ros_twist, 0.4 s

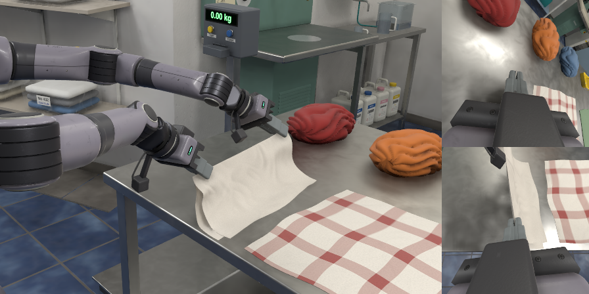R 543 165 955, 55 51 -66, 78 -60 18, 2. L 719 400 955, 76 31 -57, 62 -59 51, 2. Camera 589 -759 1403, -1 92 -39, 100 2 2

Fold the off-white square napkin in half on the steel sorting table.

right_twist: {linear: {x: -0.092, y: 0.090, z: -0.077}, angular: {x: 0.11, y: -0.01, z: 0.10}}
right_gripper: {position: 0.004}
left_twist: {linear: {x: -0.088, y: 0.097, z: -0.075}, angular: {x: -0.07, y: 0.14, z: 0.05}}
left_gripper: {position: 0.004}
